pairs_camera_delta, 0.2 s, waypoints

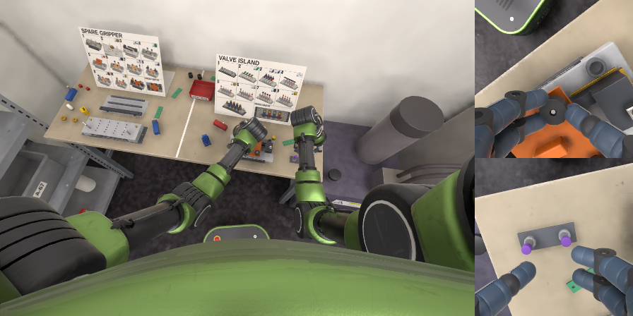R 300 -33 923, 0 39 92, -96 -26 11, 32, tips 0 -25 145, 12 24 147, -12 24 147. L 29 -39 968, 6 48 88, -63 -66 41, 14, tips 0 18 144, 12 -14 146, -12 -13 146. Base. Head -4 67. Camera 965, 0 -39 -92

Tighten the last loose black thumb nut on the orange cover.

R: position x=+0 y=+0 z=+0 rotation rx=+0.0 ry=+0.0 rz=+0.0 index index_x=+0 index_y=+0 index_z=+0 middle middle_x=+0 middle_y=+0 middle_z=+0 | L: position x=+0 y=+0 z=-1 rotation rx=+0.8 ry=+3.2 rz=+7.3 grip=-13 thumb thumb_x=+0 thumb_y=-15 thumb_z=-6 index index_x=+0 index_y=+12 index_z=-5 middle middle_x=+0 middle_y=+9 middle_z=-4 | base forward=+0 left=+0 turn_left=+0.0
